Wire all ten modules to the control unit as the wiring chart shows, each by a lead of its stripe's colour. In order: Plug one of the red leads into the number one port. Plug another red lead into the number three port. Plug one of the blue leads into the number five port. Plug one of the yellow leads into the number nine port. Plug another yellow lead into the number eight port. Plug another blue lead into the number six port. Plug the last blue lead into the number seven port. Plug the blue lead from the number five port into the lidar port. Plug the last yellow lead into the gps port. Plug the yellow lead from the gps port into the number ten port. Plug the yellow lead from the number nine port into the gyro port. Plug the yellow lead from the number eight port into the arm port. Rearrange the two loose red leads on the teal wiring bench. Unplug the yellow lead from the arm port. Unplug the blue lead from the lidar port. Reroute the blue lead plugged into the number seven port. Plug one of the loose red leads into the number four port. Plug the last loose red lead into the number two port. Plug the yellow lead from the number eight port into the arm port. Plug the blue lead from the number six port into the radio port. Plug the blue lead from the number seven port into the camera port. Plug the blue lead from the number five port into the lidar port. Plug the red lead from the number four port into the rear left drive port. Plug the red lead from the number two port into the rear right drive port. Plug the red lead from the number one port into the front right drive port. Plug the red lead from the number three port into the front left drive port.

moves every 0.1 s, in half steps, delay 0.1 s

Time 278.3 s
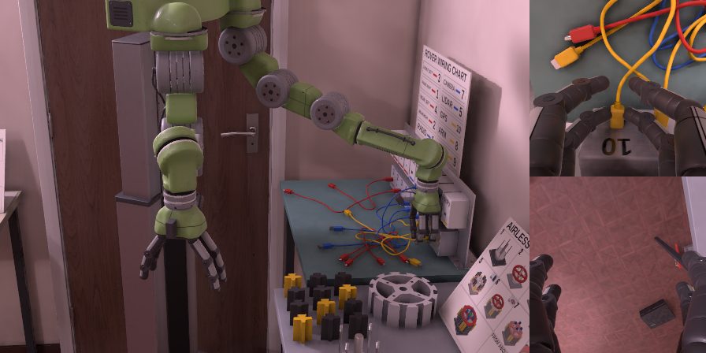C522 R460667532496600500597504475126t518426647i518574647m482574647r482426647e452632604 L615725685503600500480501598020t519519647i518483647m482487645r482513645e546635713

Lm500523486r500477486
L496494502m500522487r500477487
Lt499500500m500521488r500478488
Lt499499501m500520489r500479489
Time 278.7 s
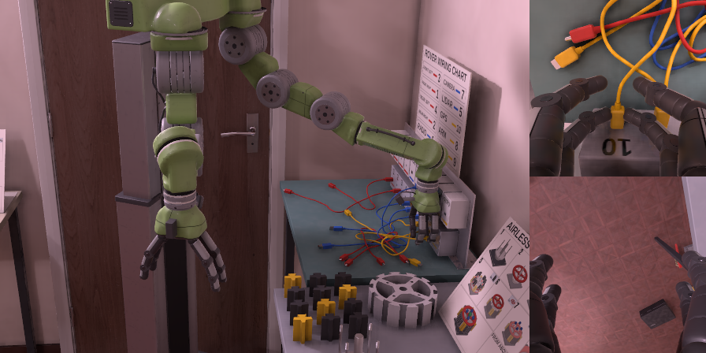C522 R460667532496600500597504475126t518426647i518574647m482574647r482426647e452632604 L615725685503600500480501598025t518522646i518482647m482487644r482513644e546636713

L496492502t500498501m500519490
L496490502t500497501m500519491r500481490
L494486502m500518492r500481491
L490480500t500498500m500517492r500482491
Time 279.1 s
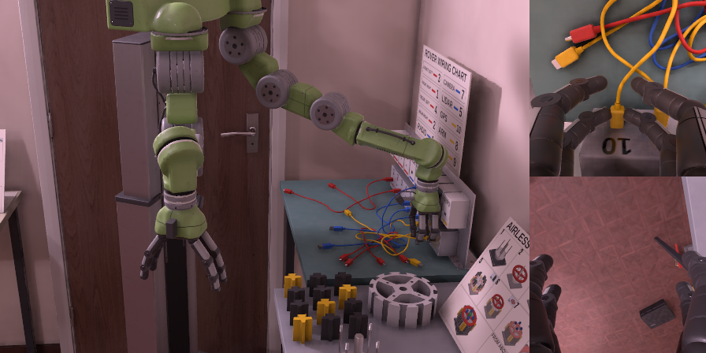C522 R460667532496600500597504475126t518426647i518574647m482574647r482426647e452632604 L615724685503600500480501598022t518519647i518482647m482487644r482513644e545636713

L484472496m500516493r500483492
L476464488500502498500m500515493r500484493
L472466481500512498500m500507497r500490496e478512494
L470480479500524500500m500492504r500508504
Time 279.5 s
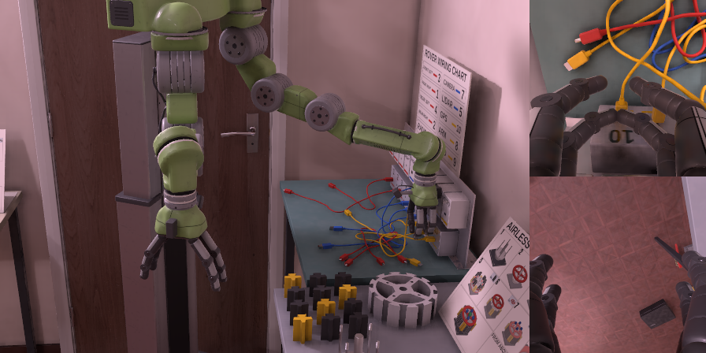C522 R459666532496600500597504475126t518426647i518574647m482574647r482426647e452632604 L611718682504600499483501599021t518519647i518482647m482494642r482506641e541638713

L480490482500532502500m500489505r500511505
L490498488500534502500m500489504r500512505
L494500490500536500500
L494500490500536500500r500504501
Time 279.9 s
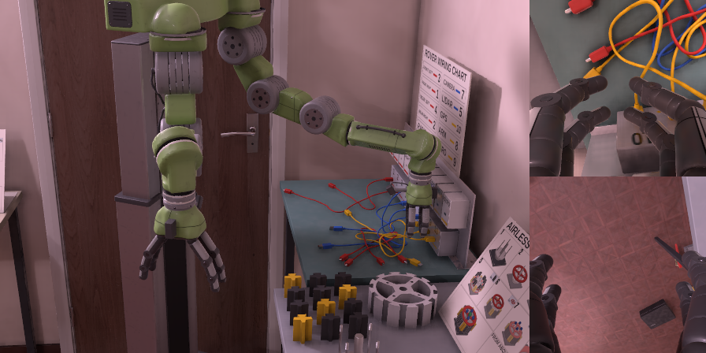C522 R460667532496600500597504475126t518426647i518574647m482574647r482426647e452632604 L609717678503600499508501600021t518519647i518482647m482483646r482517647e539639712

L490498490500536500500
L490496490500536500500
L490500490500536500500
L492500488500536500500
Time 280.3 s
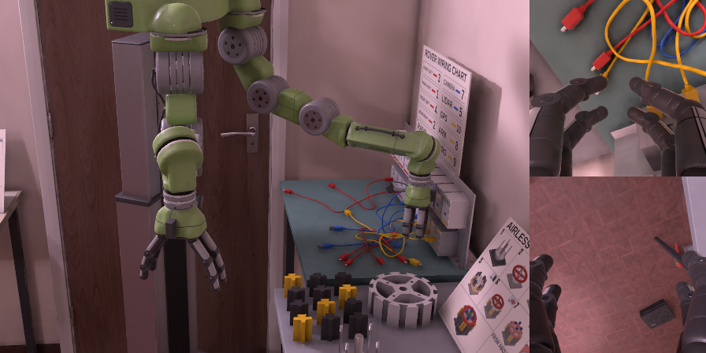C522 R459667532496600500597504475126t518426647i518574647m482574647r482426647e452632604 L609717674503600498534501594021t518519647i518482647m482482646r482519647e538639710

L494500488500536500500
L494500490500536500500
L492500492500536500500
L492500490500534500500
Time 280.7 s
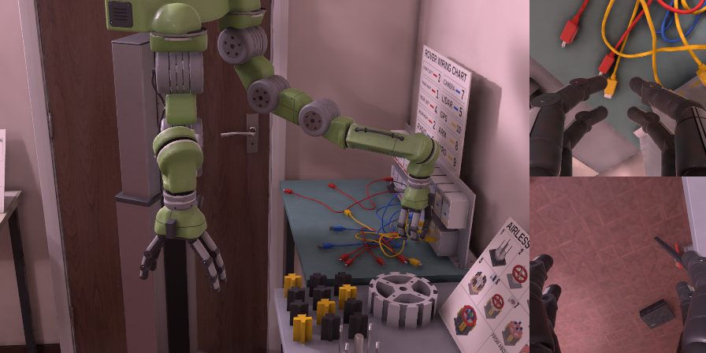C522 R459667532496600500597504475126t518426647i518574647m482574647r482426647e452632604 L608717671502600498555501583021t518519647i518482647m482482646r482519647e538639709

L492504492500534500500
L492512494500532498500
L494520502498522498500
L494526508498510500500
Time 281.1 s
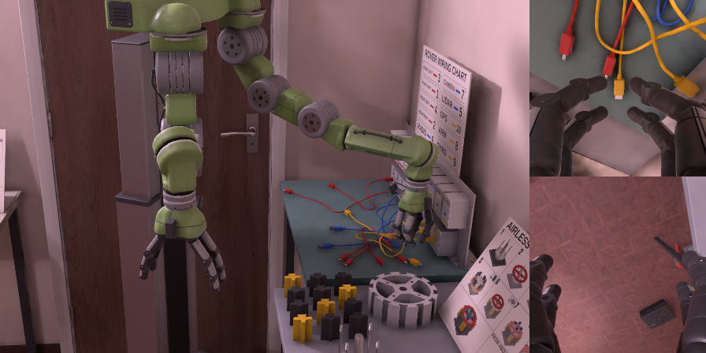C522 R459667532496600500597504475126t518426647i518574647m482574647r482426647e452632604 L607720668502600497574500567021t518519647i518482647m482482646r482519647e537641708

L496524512
L498518510
L498512508
L498506506
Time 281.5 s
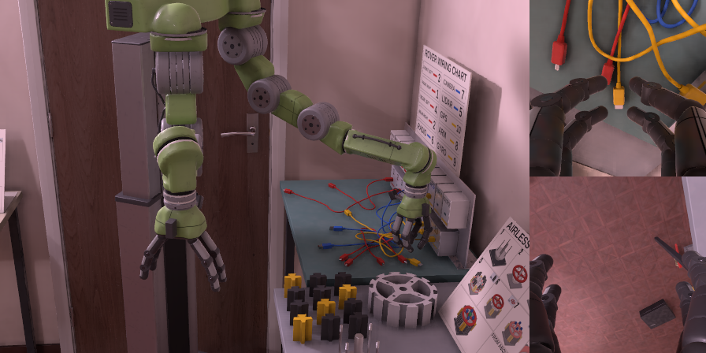C522 R459667532496600500597504475126t518426647i518574647m482574647r482426647e452632604 L607725670502600497575501566021t518519647i518482647m482482646r482519647e537643709

hold
L498500502
hold
hold
L498498504500502500500
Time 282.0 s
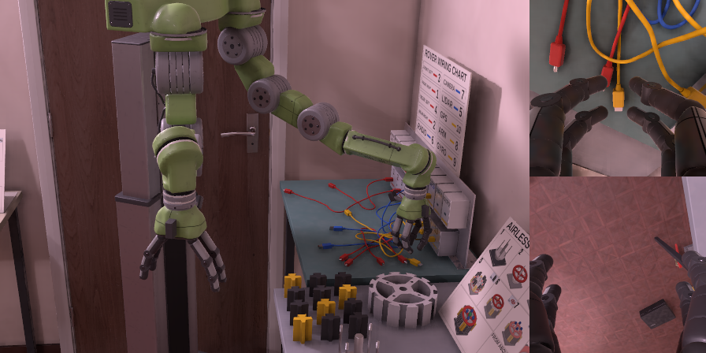C522 R459667532496600500597504475126t518426647i518574647m482574647r482426647e452632604 L607725670502600497575501566021t518519647i518482647m482482646r482519647e537643709

L500498504500504500500
L500500502500508500500
L500502502500512500500
L502504502500516500500
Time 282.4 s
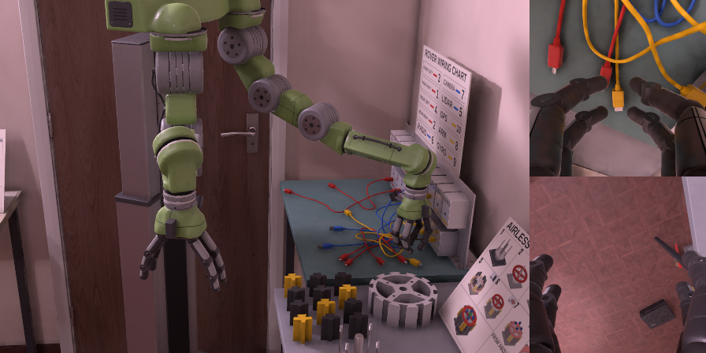C522 R459667532496600500597504475126t518426647i518574647m482574647r482426647e452632604 L607726669501600497579501562021t518519647i518482647m482482646r482519647e538642709

L504504502500520500500
L504506502500524500500
L504506502500526498500
L504506504500528498500
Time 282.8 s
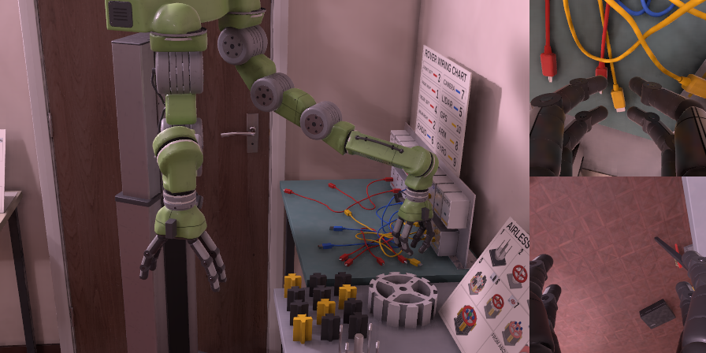C522 R459667532496600500597504475126t518426647i518574647m482574647r482426647e452632604 L609727669501600497588500548021t518519647i518482647m482482646r482519647e540642708

L506506502498528500500
L504508502500528500500
L504508504500526500500
L502510504500520500500
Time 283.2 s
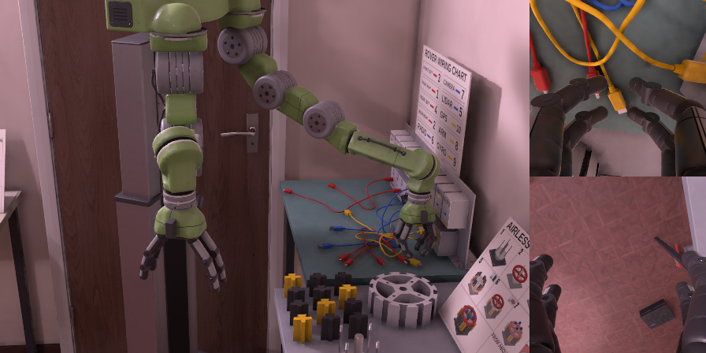C522 R459667532496600500597504475126t518426647i518574647m482574647r482426647e452632604 L610729667500600497596501529021t518519647i518482647m482482646r482519647e542640707

L502512504500514500500
L500516502
L498518502498500498500
L496512502498488498500
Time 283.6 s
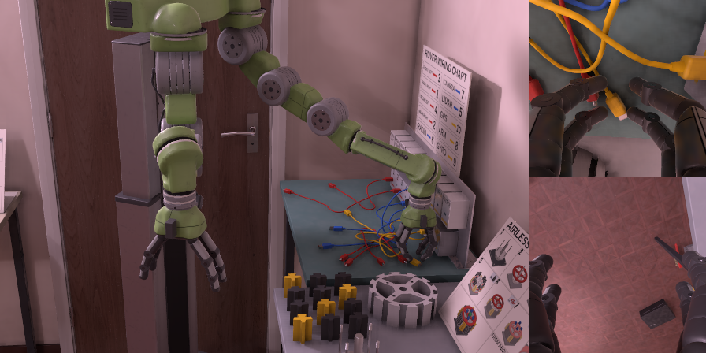C522 R459667532496600500597504475126t518426647i518574647m482574647r482426647e452632604 L611733667500600497597501523021t518519647i518482647m482482646r482519647e544638706

L492504502500478500500
L492498502500474500500
L492500502500472500500
L492502502500472500500
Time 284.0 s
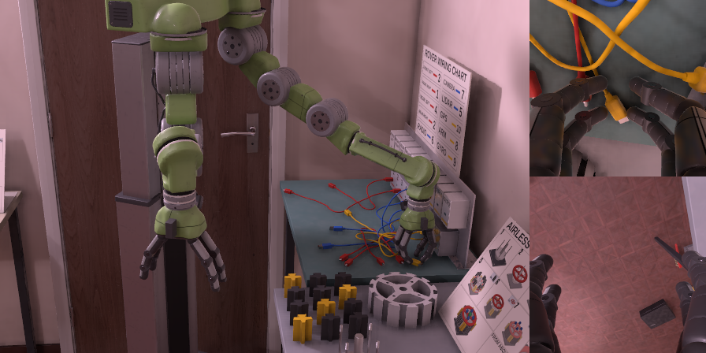C522 R459667532496600500597504475126t518426647i518574647m482574647r482426647e452632604 L610734668501600497592501540020t518519647i518482646m482482646r482519647e543639706

L494500502500472500500
L492502502500472500500
L492502502500472500500i500498501
L492500502500474500500i500497501
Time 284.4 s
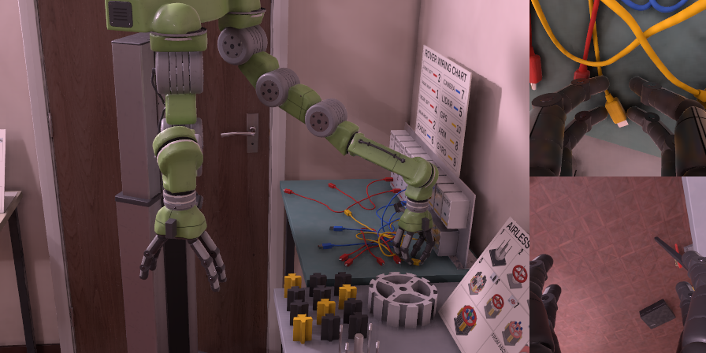C522 R459667532496600500597504475126t518426647i518574647m482574647r482426647e452632604 L609734669501600498581500558018t518519647i518484646m482482646r482519647e543639706

L492500500498474500500
L492500500498476498500i500495502
L492502502500480498500i500494502
L492502506500492500500
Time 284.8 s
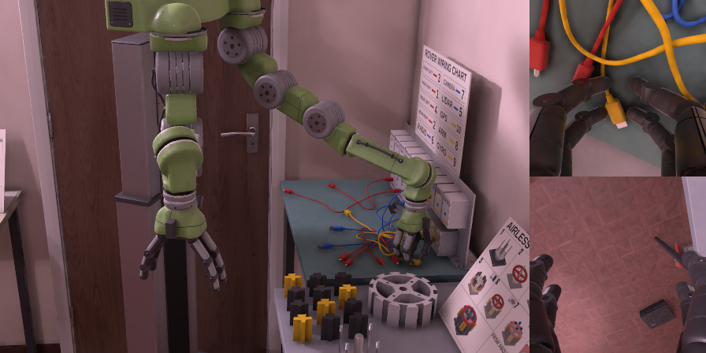C522 R459667532496600500597504475126t518426647i518574647m482574647r482426647e452632604 L608734669503600497570500571018t518519647i518485646m482482646r482519647e541641707

L492502510500506500500i500493502
L494502510500510500500i500492502
L494504508
hold
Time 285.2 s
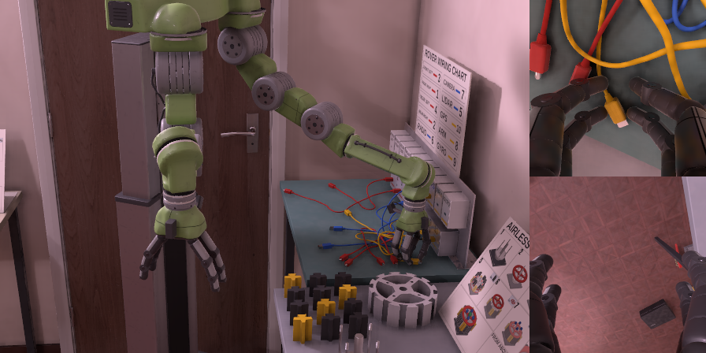C522 R459667532496600500597504475126t518426647i518574647m482574647r482426647e452632604 L608734670502600497572500569020t518519647i518482646m482481646r482519647e540642707

L494504506500502500500i500494502
hold
hold
Li500493503
hold
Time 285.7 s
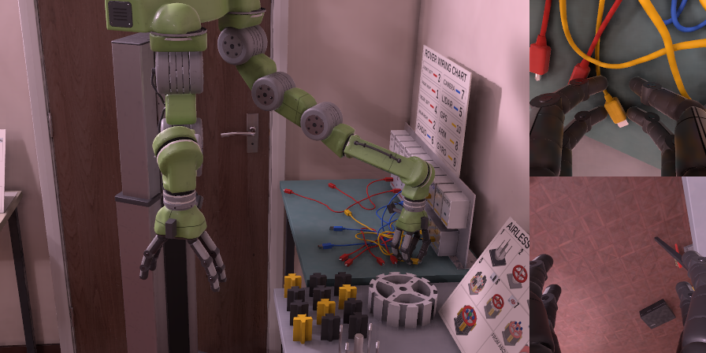C522 R459667532496600500597504475126t518426647i518574647m482574647r482426647e452632604 L607734670502600497573500569020t518519647i518482646m482481647r482519647e540642708

hold
L496504506502502502500
L496502506
L496500504504500504500
